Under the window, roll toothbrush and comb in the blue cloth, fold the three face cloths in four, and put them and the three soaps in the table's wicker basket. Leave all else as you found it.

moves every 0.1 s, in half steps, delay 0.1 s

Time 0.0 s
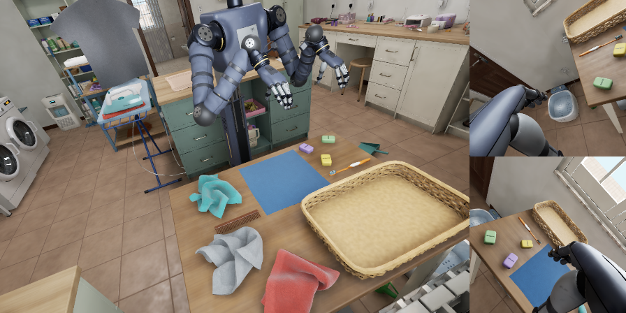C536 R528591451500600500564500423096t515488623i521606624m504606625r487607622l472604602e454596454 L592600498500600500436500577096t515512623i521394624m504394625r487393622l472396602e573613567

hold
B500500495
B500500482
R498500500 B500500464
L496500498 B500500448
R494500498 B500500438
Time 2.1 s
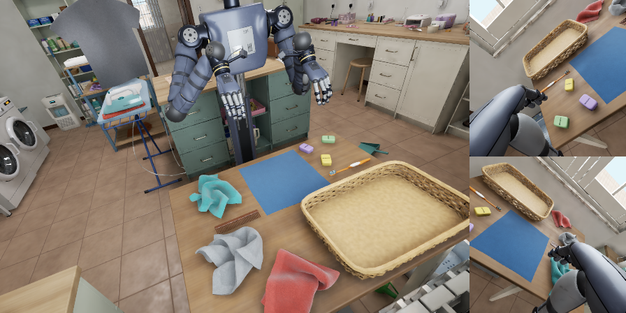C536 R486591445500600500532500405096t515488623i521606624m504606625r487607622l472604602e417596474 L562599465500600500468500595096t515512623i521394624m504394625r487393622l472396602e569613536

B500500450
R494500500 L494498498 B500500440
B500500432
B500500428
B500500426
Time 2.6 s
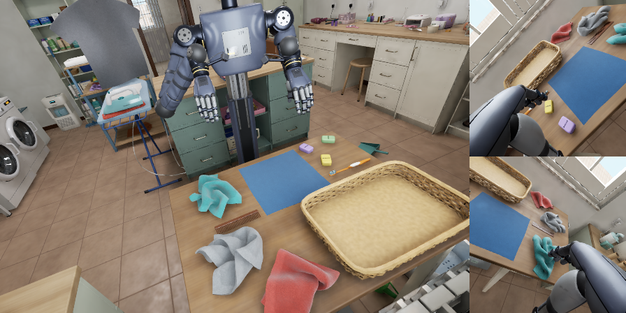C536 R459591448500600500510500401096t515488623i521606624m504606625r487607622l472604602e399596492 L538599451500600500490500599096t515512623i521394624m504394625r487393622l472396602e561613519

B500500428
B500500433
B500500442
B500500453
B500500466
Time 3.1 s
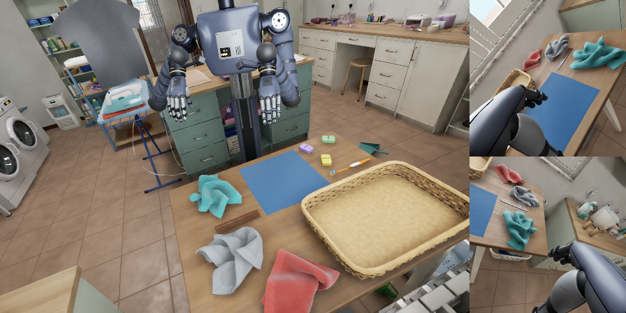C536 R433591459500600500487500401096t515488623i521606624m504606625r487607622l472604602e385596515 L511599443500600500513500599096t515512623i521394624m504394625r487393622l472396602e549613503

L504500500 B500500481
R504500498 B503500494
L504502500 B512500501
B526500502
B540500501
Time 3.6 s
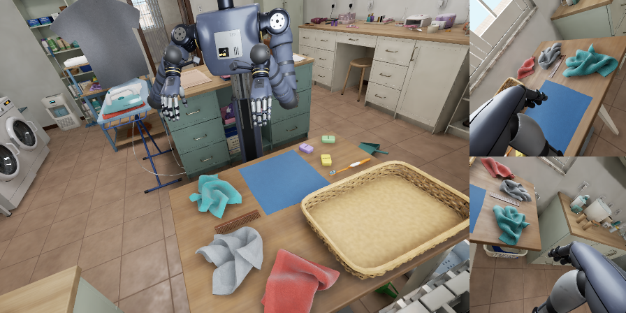C536 R429590457500600499484499401096t515488623i521606624m504606625r487607622l472604602e383596513 L507599439500600499516501599096t515512623i521394624m504394625r487393622l472396602e546613496

B551500500
B558500500
B560500500
B558500500
B553500500
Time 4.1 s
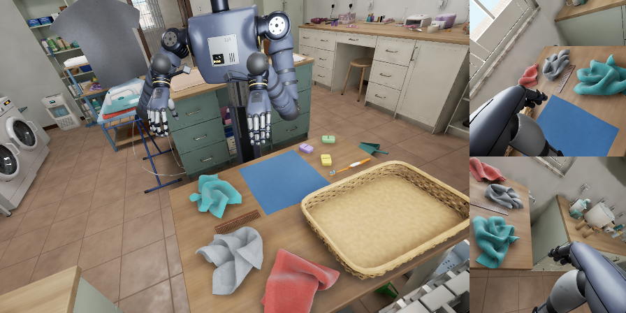C536 R424591426500600500484500401096t515488623i521606624m504606625r487607622l472604602e378596484 L502600408500600500516500599096t515512623i521394624m504394625r487393622l472396602e542613467

B544500500
B531500500
B516500500
hold
hold
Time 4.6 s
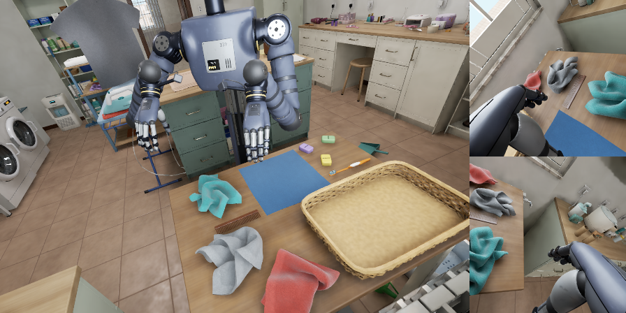C536 R422591411500600500484500401096t515488623i521606624m504606625r487607622l472604602e376596470 L499600393500600501516499599096t515512623i521394624m504394625r487393622l472396602e539613453

L502496506
hold
hold
hold
hold
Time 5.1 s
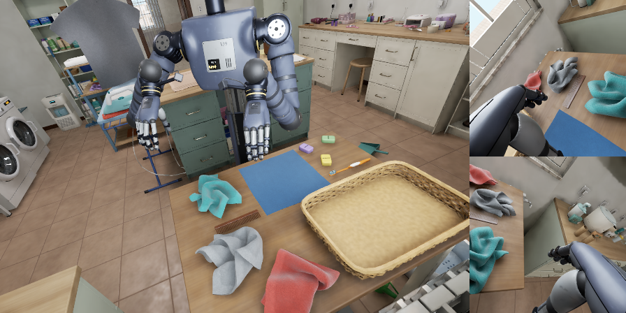C536 R422591412500600500484500401096t515488623i521606624m504606625r487607622l472604602e376596470 L500600394500600500516500599096t515512623i521394624m504394625r487393622l472396602e539613453

hold
B500500504
B500500515
B500500530
R504500498 L504500500 B500500545
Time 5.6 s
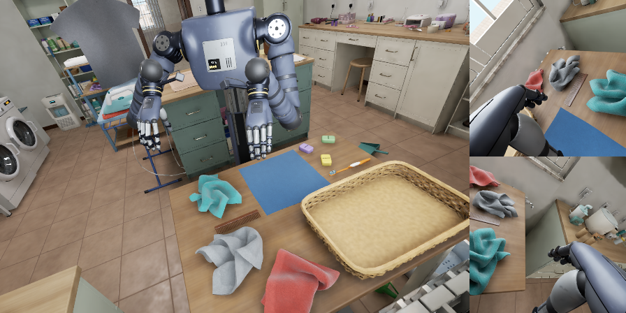C536 R426591410500600500488500401096t515488623i521606624m504606625r487607622l472604602e378596466 L504599395500600500512500599096t515512623i521394624m504394625r487393622l472396602e542613456

B500500556
B500500565
L502500500 B500500571
B500500574
B500500574
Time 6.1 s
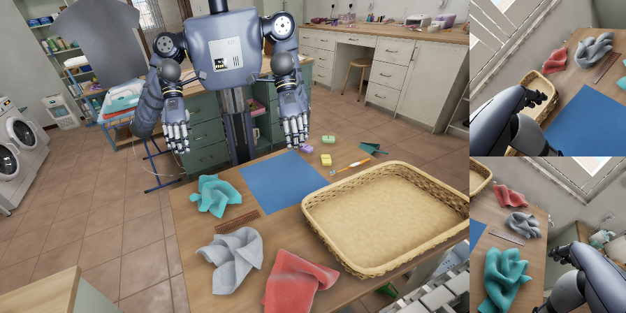C536 R453591399500600500512500401096t515488623i521606624m504606625r487607622l472604602e393596442 L533599404500600500488500599096t515512623i521394624m504394625r487393622l472396602e554613472

R502498502 B500500570
B500500563
B500500552
R498500500 B500500540
B500500526
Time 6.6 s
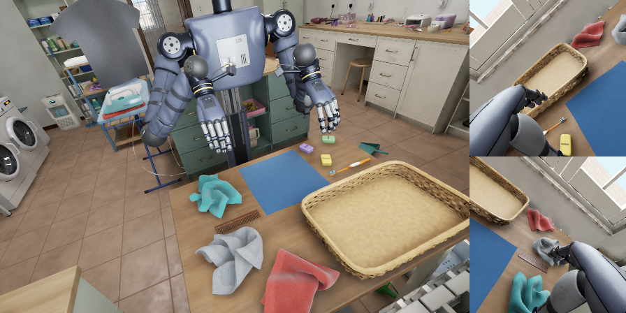C536 R479591396500600500533500406096t515488623i521606624m504606625r487607622l472604602e411596425 L556599418500600500467500594096t515512623i521394624m504394625r487393622l472396602e562613489

R496500500 L496500500 B500500512
R496500500 L496500498
R496500500
hold
hold
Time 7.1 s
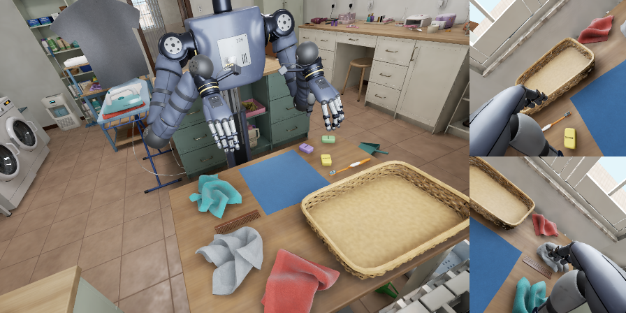C536 R481591396500600500535500406096t515488623i521606624m504606625r487607622l472604602e412596423 L557599419500600500465500594096t515512623i521394624m504394625r487393622l472396602e562613490

hold
hold
Ri498500500m500488501r500494501l500499500
Ri496500500m500457488r500467498l502482507
Ri495500500m502442464r502438474l505451500
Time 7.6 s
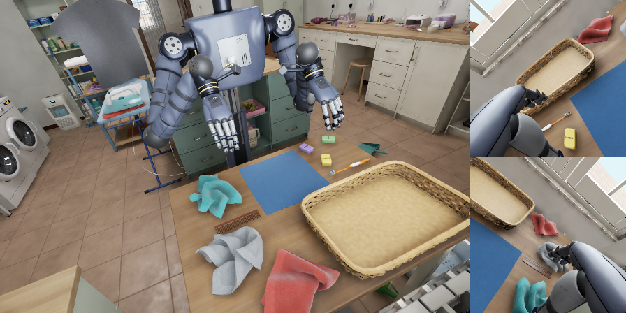C536 R481591396500600500535500406094t515488623i519606624m504589625r487596623l472600604e412596423 L557599419500600500465500594096t515512623i521394624m504394625r487393622l472396602e562613490

Rm502456455r502445453l507438474
Ri498500500m502480465r503469452l505456455
Rm501495485l503484459
Rm500498493r500499491
Rm500500495
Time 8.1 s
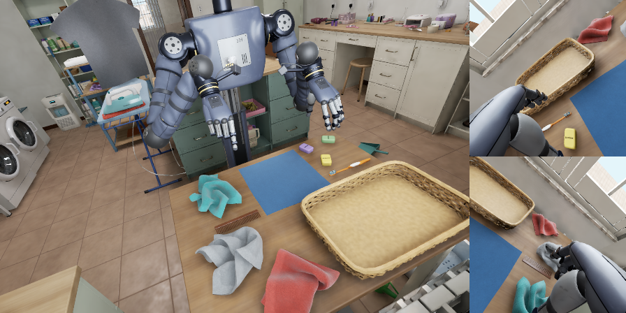C536 R481591396500600500535500406072t515488623i516605624m506544578r490539570l478539562e412596423 L557599419500600500465500594096t515512623i521394624m504394625r487393622l472396602e562613490

Rr501500498
Rl500500498 Li498500500m500512501r500507501l500501500
Rr500500498 Li496500500m500543488r500533498l502518507
Rr500501497 Li495500500m501558464r502561474l505549500
Rr500500498 Lm502544455r502555453l507562474
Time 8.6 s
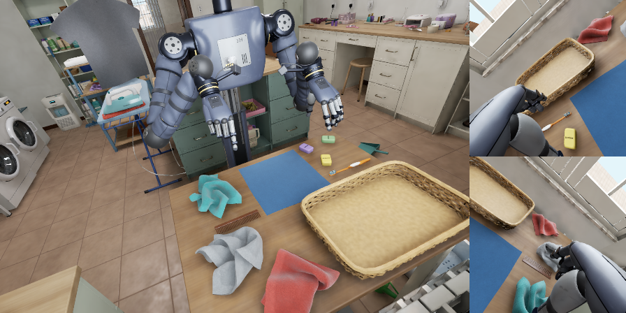C536 R481591396500600500535500406072t515488623i516605624m506544574r490540568l478539559e412596423 L557599419500600500465500594082t515512623i517394624m504437613r486430618l473417609e562613490

Rr500500499 Li498500500m502520465r504531452l505544455
Lm501505485r502507473l503515461
Lm500502493l501500480
Lm500500495r500500494
R501510490t500505501i500496501e486494499 L512510497t500495501i500504501l501500496e515500511
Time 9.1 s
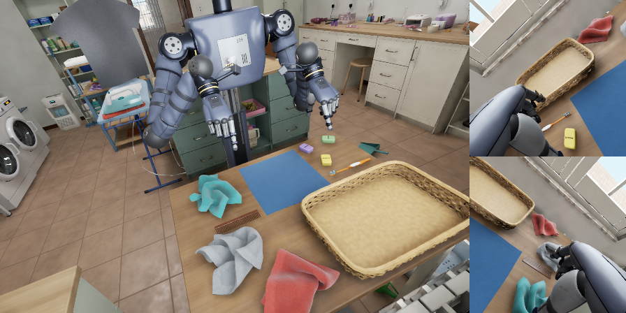C536 R481591396500600500535500406072t515488623i516605624m506544574r490540567l478539559e412596423 L557599419500600500465500594072t515512623i516395624m506456576r490460570l479461562e562613490

R498530466e462484502 L535530488e542496529
R497546448t500507501i500492501e457488507 L555546484t500489501i500511501e545498541
R498552442t500513502i500491503r500501499 L563552482t500488501i500507501
R500554442t500503500i500498500 L563552480t500490499i500511497
R498552442t500504500i500496500 L561552480t500491494i499512489
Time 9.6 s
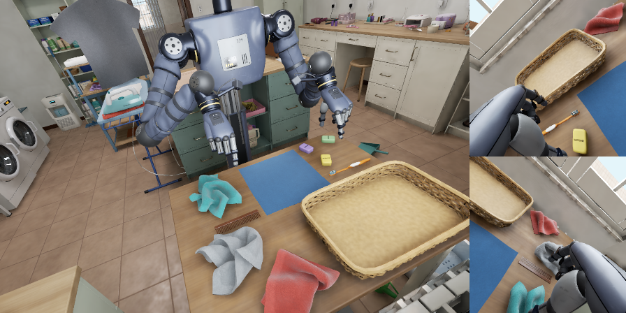C536 R481602384500600500535501406055t515500625i516595626m506544574r490540566l478539559e405594425 L570611415500600500465499594051t515498625i516407625m506456574r490460566l479461559e571613499

R498554442t500504498i499492495 L561550482t500490486i500513485
R498554440t500510492i500490492 L561552482t501489484i501511486
R498552440t500512486i500488484 L553550483t501490488i502510492
R498552442t501512490i500493496 L537550488t499498498i500501498
R499554450t500510499i501490498m500500498r500500498l501501498 L522550493t500493498i501506497m500500498r500499498l500500499
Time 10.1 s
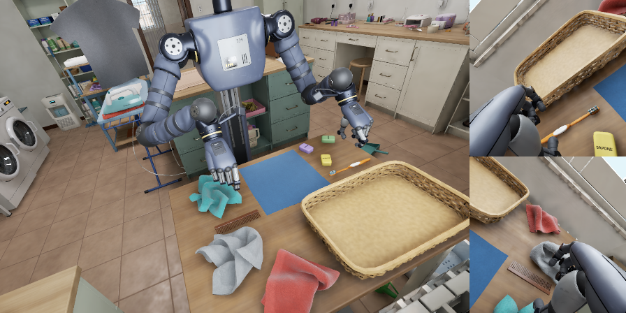C536 R480616368500600501535501406034t516513613i515580613m506544574r490541566l478539559e405595427 L585624410499600500465499594027t516483608i517426608m506456574r490460566l479461559e574612504

R498556466t500502495i501498494m500499500r500500501l501500500 L516550493t500498498i500505499m500501500r500499500l500501500
R497556478t500501493i500500493m500500501r500500501l500500501 L516550493t501492498l500500501
R497558482t500498493i500502494 L516550493t500497499i500504501r500500501l500500501
R497558482t500501496i500498498 L514540495t500498500m500500501
R497558482t500501499i500498499 L506520498t500499500
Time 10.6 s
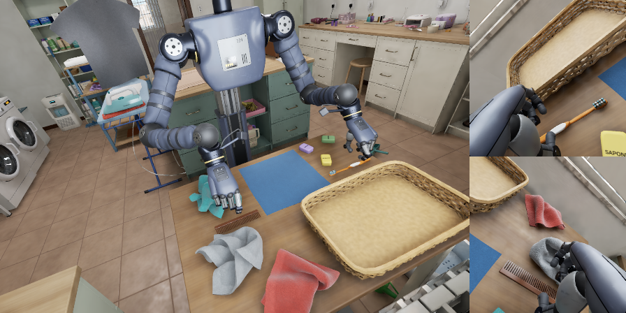C536 R479632361500600500535500406029t516516607i516577608m506544574r490541566l478539560e406598429 L589637409500600500465500594018t516477607i517432608m506457574r490460566l479461560e573613507

R497546484t501509498i501491497m500500497r500500498l501501498 Lt501497500
R499522492t500502500i500498500m500499500r500499500l501500500 L500500500t501497499i501504499m500500499r500500499l500500499
Ri500501500 Lt501498500i500501500m500499500r500501500l501500500
Rr500500501 Lt500499500i500499500r500500501
R500500500t500498500 L500498500r500500501
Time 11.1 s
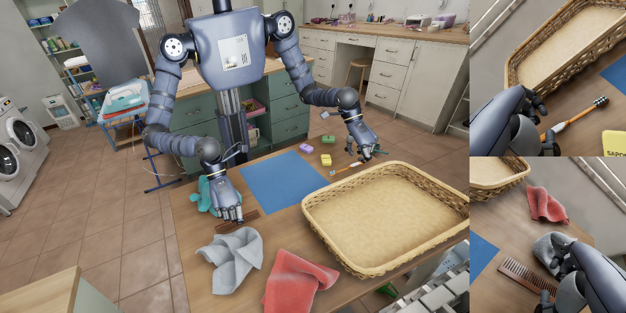C536 R479638359500600500535500406024t516520606i516575607m506543574r490540566l479539559e407600430 L589638409500600500465500594014t517474607i517433607m506456574r490460566l479461560e573613508

Rm500501500 Li500499500
hold
L500498500
L500498500
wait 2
R500514500 L500514500
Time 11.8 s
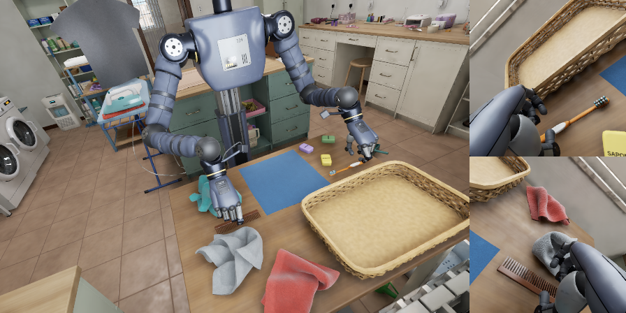C536 R479638358500600500535500406026t516519606i516575607m506544574r490540566l479539560e407600430 L589638409500600500465500594015t517473607i517432608m506456574r490460567l479461560e573613507

R502528502 L502528502
R502536502 L502536504
R502534500 L502534502
R500530500 L500532502
R500524502 L500524500
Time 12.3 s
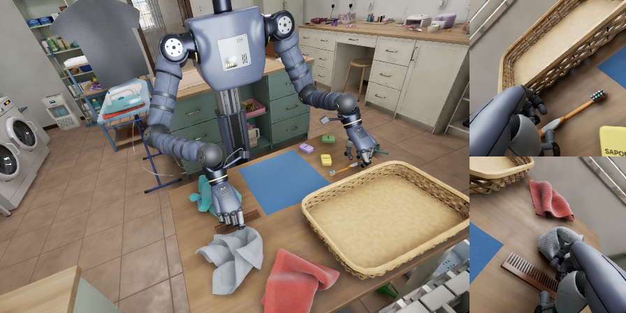C536 R479645359500600500535500406026t516519606i516575607m506544574r490540566l479539560e408602432 L590645409500600500465500594015t517473607i517432608m506456574r490460567l479461560e571614509

R500518500 L500516500
R500512500 L500510500
hold
Ri500500501
hold
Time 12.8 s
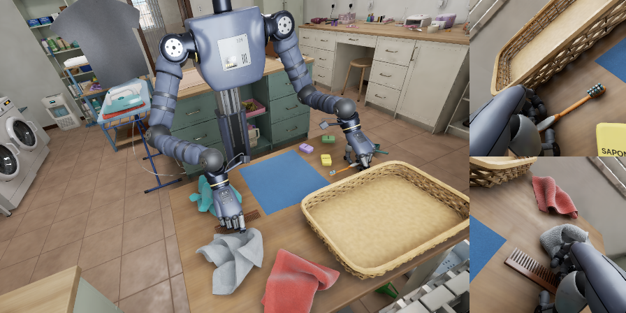C536 R480648358500600499535499406026t516519606i516575607m506544574r490540566l479539560e408602433 L590648409500600500465500594015t517473607i517432607m506456574r490460567l479461560e571614510

hold
hold
Ri500500501
L500502500
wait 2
Rt500504500i500496500 Lt501496500i500504501
Ri501495500 Lt500495500
Rt501504500 Li500505500
Ri501495500 Li501505500
Ri500495500 Lt500499500i500505500
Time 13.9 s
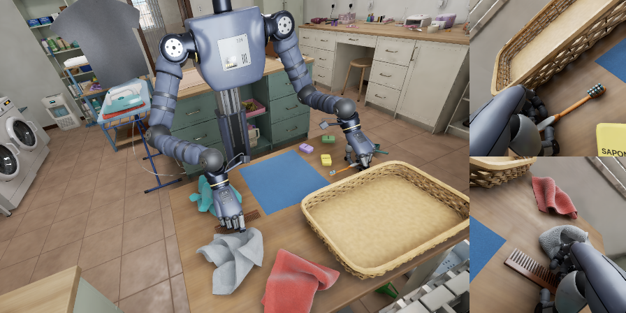C536 R480648358500600499535499406020t517523606i517571607m506544574r490540566l479539560e408602433 L590648409500600500465500594008t517469607i518437608m506456574r490460567l479461560e571615510

Rt500503500i500495500 Lt500499500i500505500
Rt500503500i500495500 Lt500498500i500505500
Rt500499500i500499500 Lt500497500i500505500
Rt500502499i500497499m500500499r500500499l500500499 Lt500496500i500505501
Rt500504499i501495499m500500497r500500497l500500497 Lt500501500i500501500
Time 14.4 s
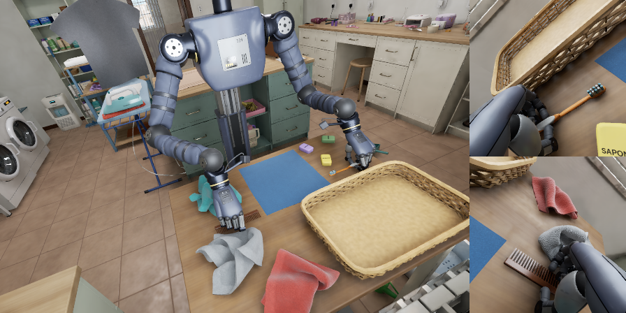C536 R480648358500600499535499406017t517524606i517568608m506544574r490540566l479539559e408602433 L590648409500600500465500594002t517466607i518443608m506456574r490460567l479461560e571615510

Rt500504499 Lt501498498i501502498m500500499r500500498l500500499
Ri501495499m500500497r500500497l501500497 Lt501497497i501503497m500500497r500500497l500500497
Rt500504499m500500497r500500497l501500498 Lt501496498
Rm500500497l500500498 Li500503499m500500497r500500497l501500497
Rm500500497r500500497l500500498 Lm500500497r500500497l501500497
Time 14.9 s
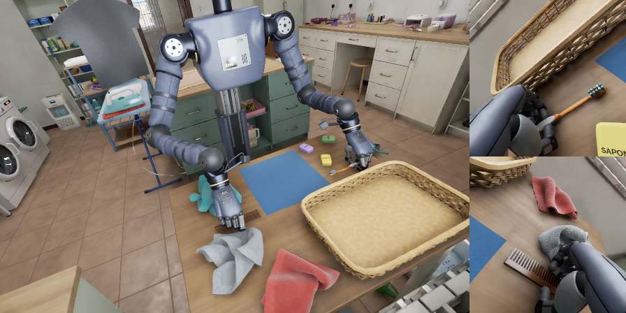C536 R480648358500600499535499406016t517525607i517568608m506544569r491540561l479539555e408602433 L590649409500600500465500594001t518466606i519444607m506456571r490460563l479461557e571615510

Lm500500497r500500497
Rm500500497r499501498l500501498 Lm500500497r500500497l500500498
hold
R500500502 L502494500m500500497r500499498l500499498
R500492502m500501499r500501499l500501499 L502488500
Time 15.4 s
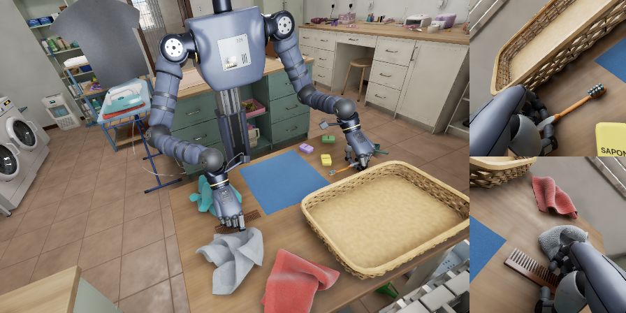C536 R480648359500600500535500406016t517525607i517568608m506544565r490541559l479540553e408602433 L590648409500600500465500594001t518466606i519444607m506456567r491460559l479461554e571615510

R500486500 L500484500
R500482498 L500484500t500496499i501504499m500500498r499499499l500499499
R498484500 L500484500
R500484500 L500484500
R500482500 L500484500t500496498r500499499
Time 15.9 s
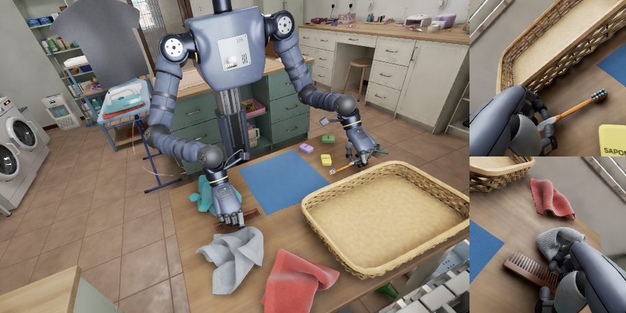C536 R479644359500600500535500406016t517525607i517567608m506545565r490541558l478541552e408601432 L590644409500600500465500594000t517465606i519444608m506456564r490459558l479459552e572614509

R500482500e493490491 L500484500
R500484500 L500484500
R500486500 L500484500
R500490500
R500496500
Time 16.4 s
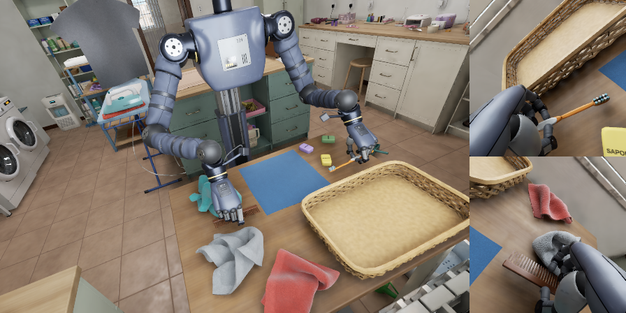C536 R479640359500600500535500406016t517525607i517567608m506545565r490541558l478541552e407600430 L590640409500600500465500594000t517465606i519444608m506456564r490458557l479459552e573614509

L500500500
hold
R504500502
R527496516
R552492527
R566490534
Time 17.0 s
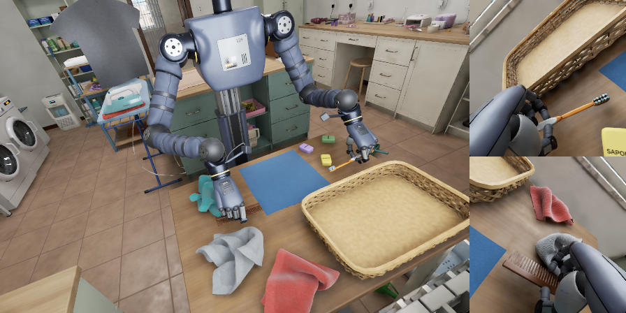C536 R485640361500600500535500406016t517525607i517567608m506545565r490541558l478541552e410601430 L590640409500600500465500594000t517465606i519444608m506456564r490458557l479459552e573614509

R566490534
R564490534
R562492536 Li500504497
R559498542500498500500
R557502546
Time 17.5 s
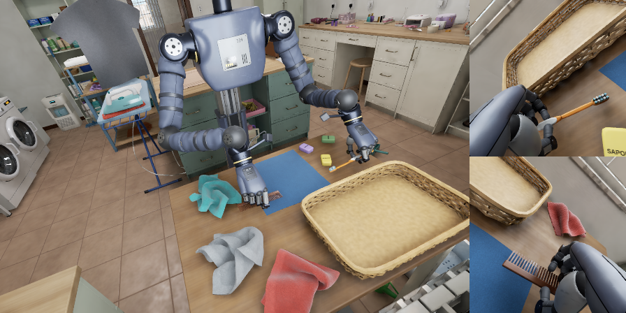C536 R502638371500600500536500407016t517525607i517567608m506545565r490541558l478541552e423605431 L590641409500600500465500594000t517465606i519445608m506456564r490458557l479459552e573614509

R553506548
R553508548
R553508548
R553506548e539508511
R553506548e539506511
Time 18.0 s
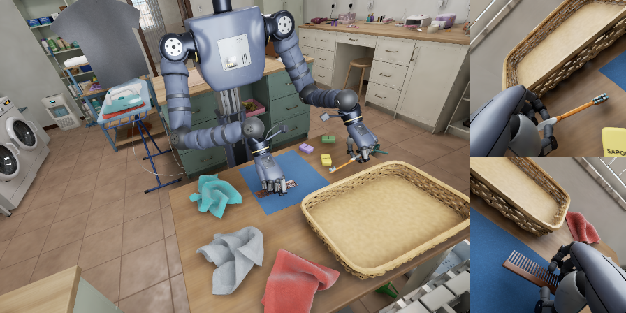C536 R516640384500600500536500407016t517525607i518567608m506545565r490541558l478541552e433609435 L590640409500600500465500594000t517465606i519444608m506456564r490458557l479459552e573614509

R551508545
R542522539
R530532530
R515526517
R506516506
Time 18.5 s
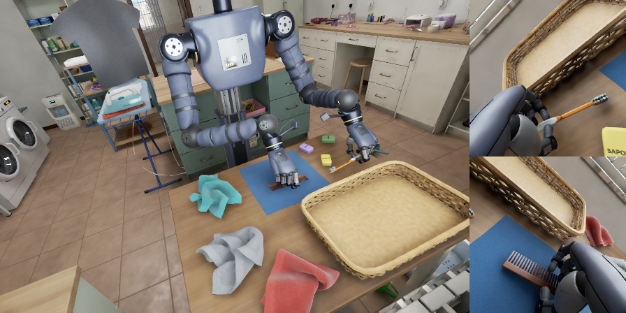C536 R526645393500600500536500407016t517525607i518567608m506545565r490541558l478541552e441611439 L590641409500600500465500594000t517465606i519444608m506456564r490458557l479459552e573614509

R500512500
R498512500
hold
R500502500
hold
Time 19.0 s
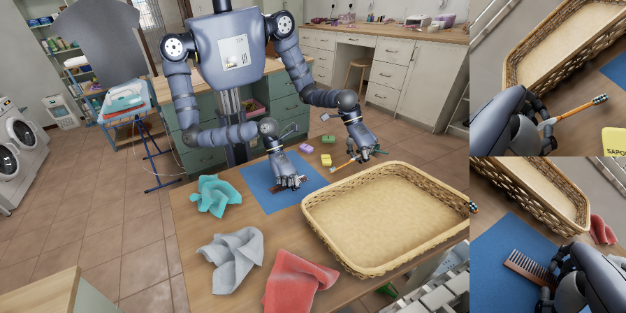C536 R526647393500600500536500407016t517525607i518567608m506545565r490542558l478541552e440611440 L590641409500600500465500594000t517465606i519444608m506456564r490458557l479459552e573614509

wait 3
Rt500503499r500501499
Rt500501500i500499500
Rt500499500i500501500r500499500
Rt500498500i500502500r500499501
Rt500496501i500504500
Rt499495500i499507500m500499504r500500502l500499502
Rm500499506r500498503l501497503
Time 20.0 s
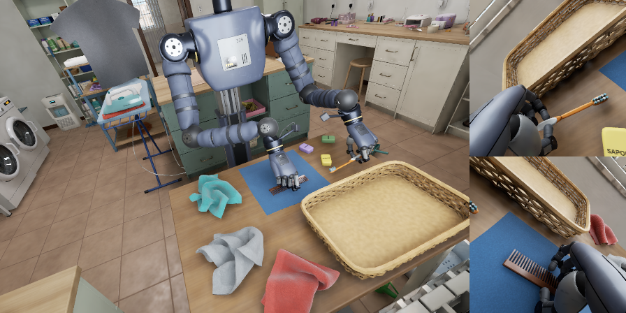C536 R526647393500600500536500407021t517522608i517570608m506545565r490541558l478541552e440611440 L590641409500600500465500594000t517465606i519444608m506456564r490458557l479459552e573613509

Rt500498499i499503499m500499507r500498504l500499505
Rm500500505r500498503
Rm500500503r500500502l500500502
R500498500m500500502r500500502l501500502
R500486500
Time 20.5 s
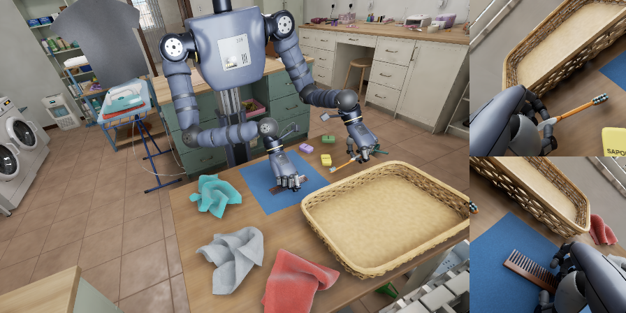C536 R526647393500600500536500407025t517519607i516574607m506544573r490539563l478539557e440611440 L590641409500600500465500594000t517465606i519444608m506456564r490458557l479459552e573613509

R500474500r500500502l500500502
R500470500r500501501
R496468498r500501501l500500501
R473462482r500501501
R448456465
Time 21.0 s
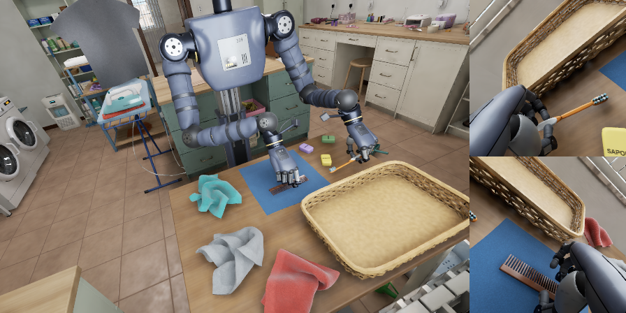C536 R526640393500600500536500407025t517519607i516574607m506544574r490540565l479539560e439610438 L590641409500600500465500594000t517465606i519444608m506456564r490458557l479459552e573614509

R435454458e452484471
R435456456e450482471
R438468460e455484479
R446480462e459486485
R448488465
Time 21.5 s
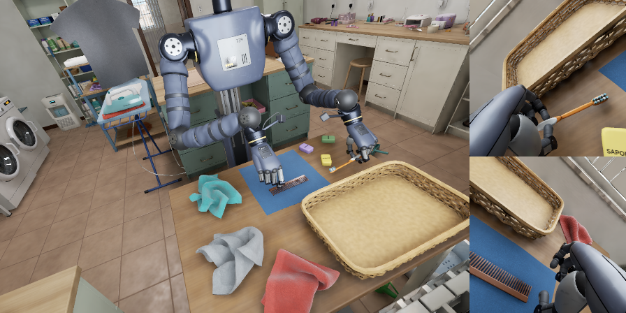C536 R509630382500600500536500407025t517519607i516574607m506544574r490540566l479539560e427606432 L590641409500600500465500594000t517465606i519444608m506456564r490458557l479459552e573614509

R448488463
R446490462
R452490467
R469492480
Lt502496499
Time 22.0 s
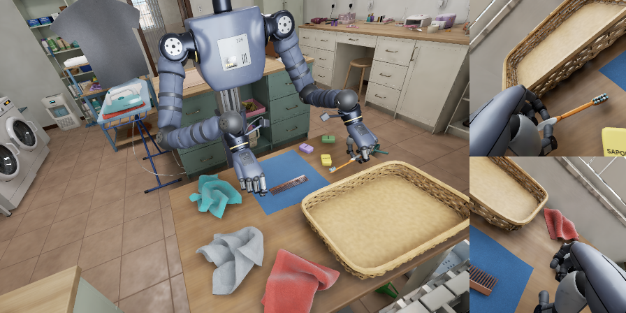C536 R496627372500600500536500407025t517519607i516574607m506544574r490540566l479539560e418603430 L590641409500600500465500594000t517465606i519444608m506456564r490458557l479459552e573613509

R500500500
hold
hold
hold
Lt500494497i501506497m500500501
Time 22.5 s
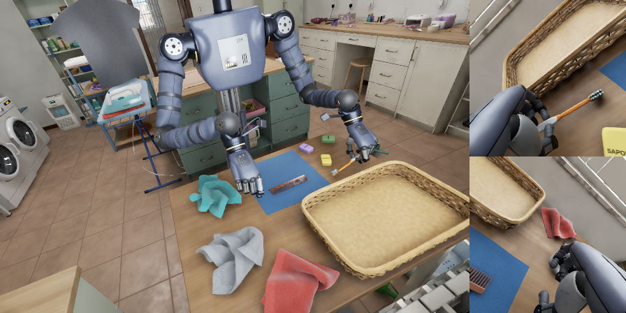C536 R495627372500600500536500407025t517519607i516574607m506544574r490540566l479539560e418603430 L590641409500600500465500594000t519465607i519445607m506456564r490458557l479459552e573614509

L500498500t500491495i502509495m500499500
L496490500497500508500r500499499
L492480501493500518500m500499499l500499499
L492476501491500521500t501490495i501509495m500500499
L488478501493500522500
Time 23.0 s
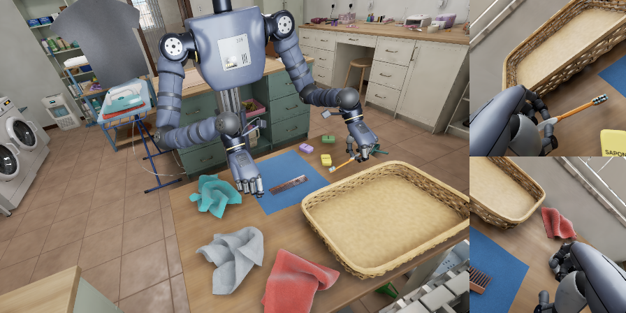C536 R495627372500600500536500407025t517519607i516574607m506544574r490540566l479539560e418603430 L588638409492600497465500594000t518465607i520445607m506455564r490457557l478458551e573614509

L474480498493500520500
L460484493495500518500
L452486491495500516500
L450484491495500514500
L450484493495500514500
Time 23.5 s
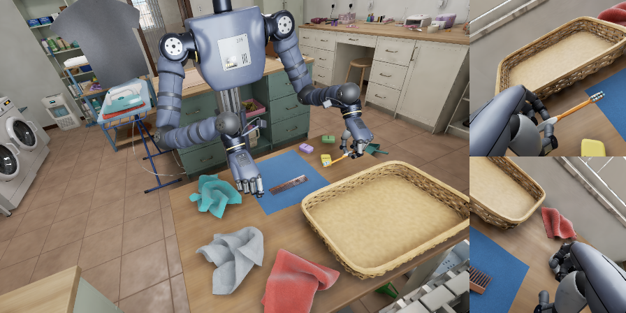C536 R495627372500600500536500407025t517519607i516574607m506544574r490540566l479539560e418603430 L579633408475596491465500593000t518465607i519445608m506455563r490457556l478458551e569615508

L456486493495500514500
L472492496495500510500
hold
hold
hold
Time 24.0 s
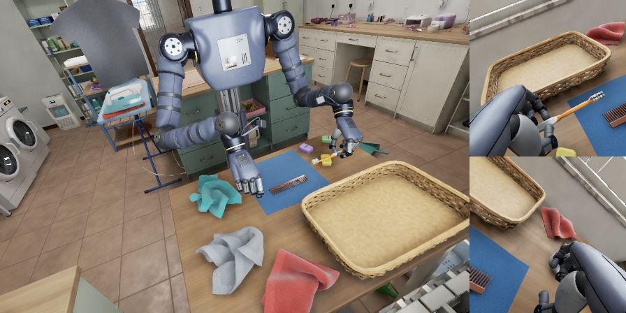C536 R495627372500600500536500407025t517519607i516574607m506544574r490540566l479539560e418603430 L571630406468594488465500594000t518465607i519445608m506455563r490457556l478458551e566616508

R494496498500492500500 L474504492
R486494495500482500500 L447508483500502500500
R480494493500476500500 L435508480500504500500e493502490
R480494493500476500500 L435508480500504500500e501498490
R484494493500476500500 L439510482500504500500e497498488
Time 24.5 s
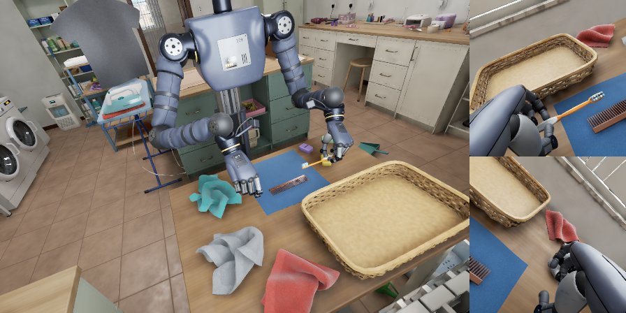C536 R492626371500600500550500413025t517519607i516574607m506544574r490540566l479539560e412600429 L559632402468594489467500594000t518465607i519445608m506455563r490457556l478458551e563617506

R486494493500476500500 L439508482500504500500e501498486
R484494493500478498500 L439508482500504500500e505496484
R482494495500480498500 L437510480500504500500e507494482
R488496497500486500500 L437510480500504500500e503494478
L441510482e505494478
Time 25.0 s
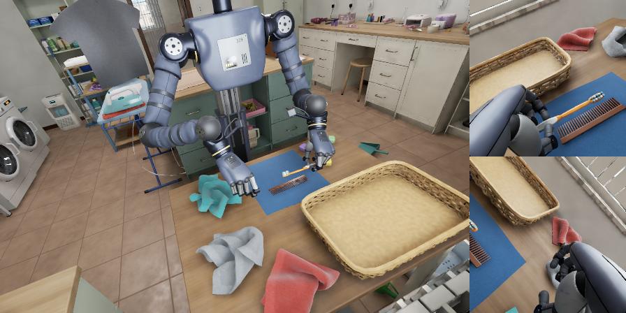C536 R488624369500600500565500424025t517519607i516574607m506544574r490540566l479539560e406596427 L542635397468594490470500595000t518465607i519445608m506455563r490457556l478458551e564615501

L453518487e501498484
L463526490e503498490
L466530492e505496492
L470528494
L482526497
